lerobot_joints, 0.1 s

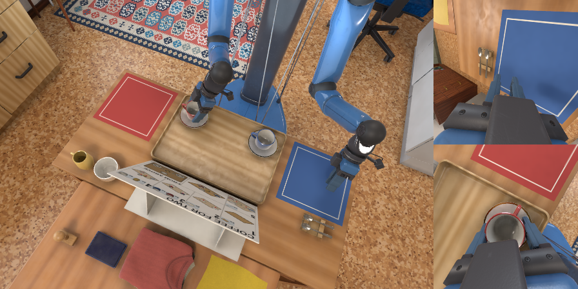R joints -23 2 121 -26 -114 62, 448 -155 49, 26 -33 -91, -79 -62 0, 71. L joints 29 12 115 14 -100 -113, 529 401 88, 50 -1 -87, -87 0 -50, 24. Torso joints 555. Base. Camera 937 87 926, -41 -11 -91, -40 91 7
{"right_j1.pos": -23.4, "right_j2.pos": 2.5, "right_j3.pos": 120.9, "right_j4.pos": -26.5, "right_j5.pos": -114.3, "right_j6.pos": 62.4, "right_grip.pos": 76, "left_j1.pos": 28.8, "left_j2.pos": 11.7, "left_j3.pos": 115.2, "left_j4.pos": 14.4, "left_j5.pos": -100.0, "left_j6.pos": -113.2, "left_grip.pos": 25, "t1.pos": 554.9, "forward.pos": 0.0, "left.pos": 0.0, "turn_left.pos": 0.0}

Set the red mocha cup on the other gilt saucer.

{"right_j1.pos": -23.4, "right_j2.pos": 2.4, "right_j3.pos": 120.7, "right_j4.pos": -26.4, "right_j5.pos": -114.0, "right_j6.pos": 62.5, "right_grip.pos": 66, "left_j1.pos": 28.9, "left_j2.pos": 11.6, "left_j3.pos": 115.2, "left_j4.pos": 14.4, "left_j5.pos": -100.0, "left_j6.pos": -113.2, "left_grip.pos": 25, "t1.pos": 555.0, "forward.pos": 0.0, "left.pos": 0.0, "turn_left.pos": 0.0}
